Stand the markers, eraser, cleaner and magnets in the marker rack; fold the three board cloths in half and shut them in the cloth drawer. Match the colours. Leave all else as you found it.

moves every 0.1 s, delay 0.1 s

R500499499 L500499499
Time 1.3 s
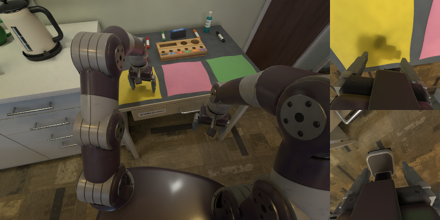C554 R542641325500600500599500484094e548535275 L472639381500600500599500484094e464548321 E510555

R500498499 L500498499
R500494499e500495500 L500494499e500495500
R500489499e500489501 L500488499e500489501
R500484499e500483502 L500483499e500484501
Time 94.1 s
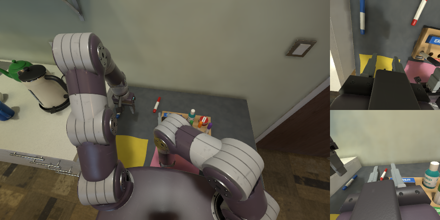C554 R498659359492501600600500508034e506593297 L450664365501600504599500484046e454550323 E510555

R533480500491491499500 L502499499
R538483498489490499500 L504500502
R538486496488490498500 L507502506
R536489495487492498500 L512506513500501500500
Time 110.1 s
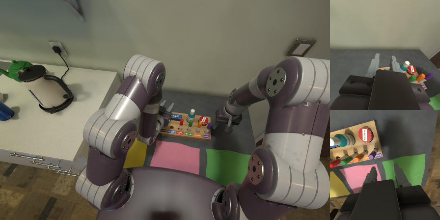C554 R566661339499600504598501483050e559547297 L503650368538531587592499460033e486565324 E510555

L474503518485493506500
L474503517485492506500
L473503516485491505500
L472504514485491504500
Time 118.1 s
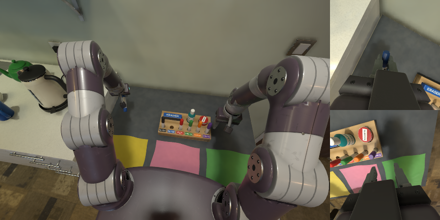C554 R566660339499600504598501483050e559546298 L440664395493587549599501514018e449557327 E510555

L512491497507503500500
L515489496509503500500
L519486494511504501500
L519486494511504501500
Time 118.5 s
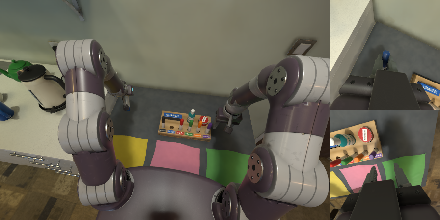C554 R566660339500600504598501483050e559546297 L446660394495580560600500509018e452554324 E510555

L516489494509504501500
L509493495507502501500
L506494496506501501500
L509493497505502499500
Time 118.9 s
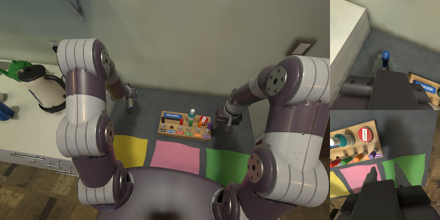C554 R566660339499600504598501483050e559546297 L451656392496571570600501505018e455552321 E510555

L511493496505503499500
L514490494508504500500
L520486491512505500500
L524482489515506499500
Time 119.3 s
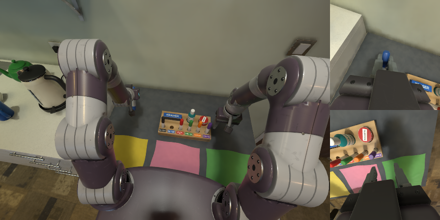C554 R566660339499600504598501483050e559546297 L457652390499564577600500501018e457551319 E510555

L524482488516506499500
L523483488516506499500
L524482488517507499500
L524482488516506498500
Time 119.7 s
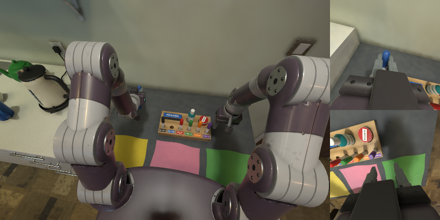C554 R566660339499600504598501483050e559546298 L467645385507545589600500492018e461551317 E510555

L525482487516506498500
L528484485514504498500
L533489483513502498500
L538493480511501498500
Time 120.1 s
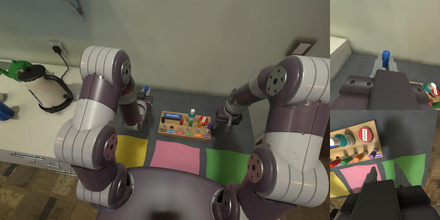C554 R566660339500600504598501483050e559546298 L478638379514525596599500485018e467554317 E510555

L540495477510500498500
L540496475509498499500
L539499473509498499500
L537502473508498499500
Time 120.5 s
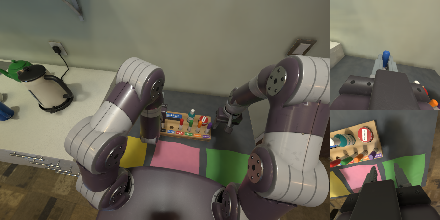C554 R566661339499600504598501483050e559546297 L495636370513511599599500487018e485560314 E510555

L533505474508498499500
L525512478506499499500
L516521484504499499500
L508530490
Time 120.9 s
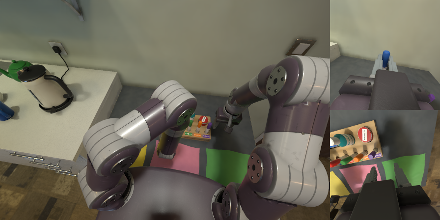C554 R566661339499600504598501483050e559546298 L507640360511501599599500489018e503570305 E510555

L502536496501500500500
L500537498500501500500
L499534499
Re500500501 L499528498e458525473
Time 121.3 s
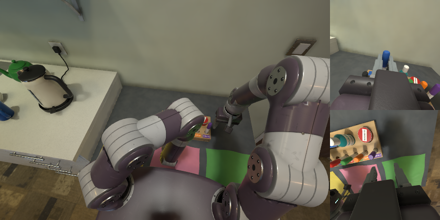C554 R566661339499600504598501483050e559546298 L509655359510499599599500490018e512586306 E510555

L499522498
L498517497
L498510497
L500505499
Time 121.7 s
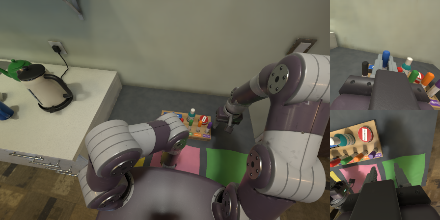C554 R566659339499600504598501483050e559545298 L509663359511499599599500489018e502595299 E510555

hold
hold
hold
hold
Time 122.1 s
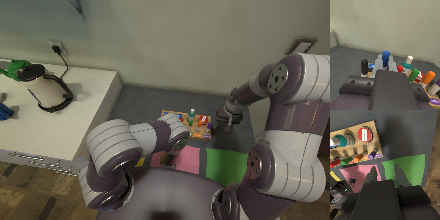C554 R566660339499600504598501483050e559545298 L509664358511500599599500489018e502595299 E510555

hold
L498500500
hold
hold
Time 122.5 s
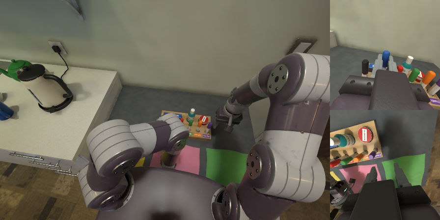C554 R566660339499600504598501483050e559545298 L509664359511500599599500489018e502596299 E510555

hold
L499500499
L498501499
L498502499
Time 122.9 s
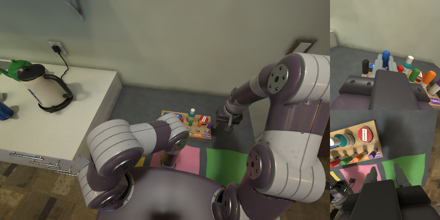C554 R566660339499600504598501483050e559545298 L509664359511500599599500489018e502596300 E510555

L498503500
L498504500
L499505499
L500506499
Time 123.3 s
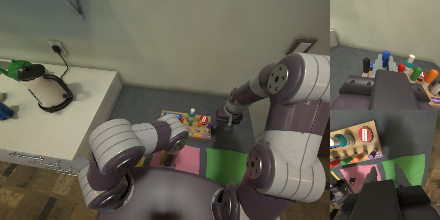C554 R566660339499600504598501483050e559545298 L508666359511500599599500489018e502597300 E510555

L500505499
L499505499
L499505499
L499504499
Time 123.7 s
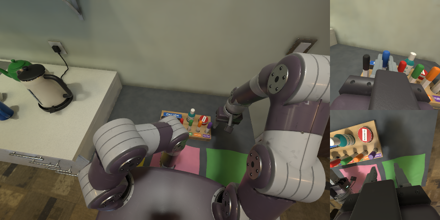C554 R566660339499600504598501483050e559545298 L508669359511500599599500489018e503600300 E510555

L499504499
L498503499
L499502499
hold
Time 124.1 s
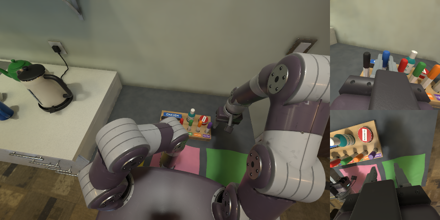C554 R566660339499600504598501483050e559545298 L508670359511500599599500489018e503602301 E510555

hold
hold
L499499499500500500515
L499499499500500500514
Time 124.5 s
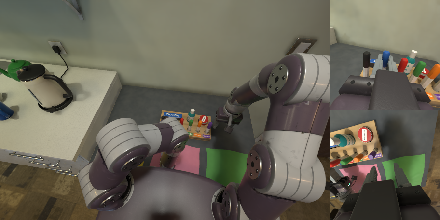C554 R566660339499600504598501483050e559545298 L508671359511500599599500489019e503602300 E510555

hold
hold
hold
hold
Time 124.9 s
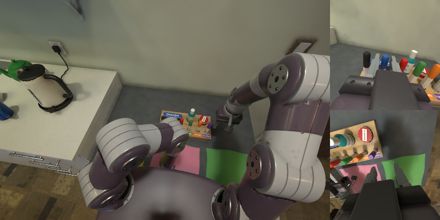C554 R566660339499600504598501483050e559545298 L508671358511500599599500489032e503602300 E510555

L499497499
L499493499
L499485499
L499476498
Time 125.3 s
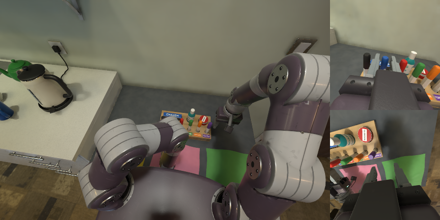C554 R566660339499600504598501483050e559545298 L508669358511500599599500489032e503601300 E510555

L498470499499500500500
L495470500497501500500
L491474504495503501500
L487479508493506501500
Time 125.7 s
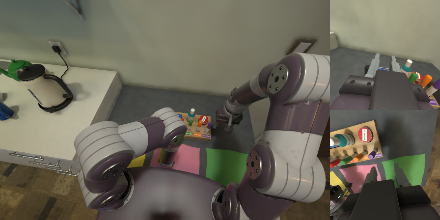C554 R566660339499600504598501483050e559545298 L507657358512504599599500488032e499588299 E510555

L483484510491508502500
L480488511489510502500
L480490510488510503500
L480491509488509503500
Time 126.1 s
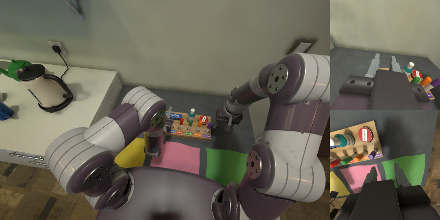C554 R566660339499600504598501483050e559545298 L500651363525519595597500475032e486573304 E510555

L480493508488506504500
L480496507487503504500
L481499506486500505500
L482502504486497505500
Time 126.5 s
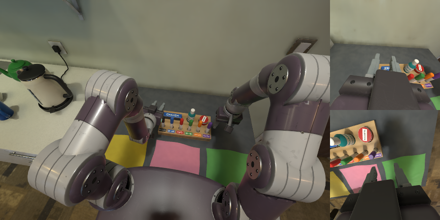C554 R566660339499600504598501483050e559545298 L492649366530538588595500468032e471561304 E510555

Re500500501 L482503503485495505500e493479499
L482503502485494504500e495481500
Re500498501 L483503501485494504500e494483498
L483502501485495504500
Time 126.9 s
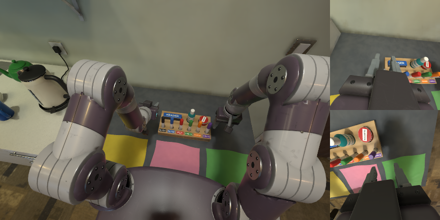C554 R566661339499600503598501483050e559546298 L484652368521558579597500474032e467553303 E510555

L483502500484495504500
L483502500485495504500
L485503500485496504504
L486504499484496503500
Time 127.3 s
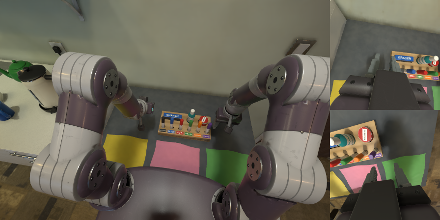C554 R566661339499600504598501483050e559546298 L477653368513575565598500481032e464548302 E510555

L487504498484496503506
L488504498484496503500
L489505497484497502504
L488505496484497502500
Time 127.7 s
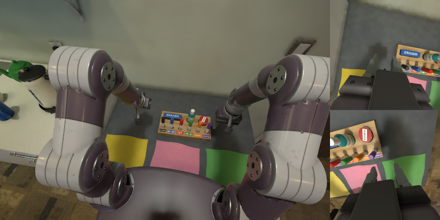C554 R566661339499600504598501483050e559546298 L472655368507589546599500486043e463546304 E510555

L487504496484497502504
L488504496484497502500
L489504496485496502500
L490503496486497502500
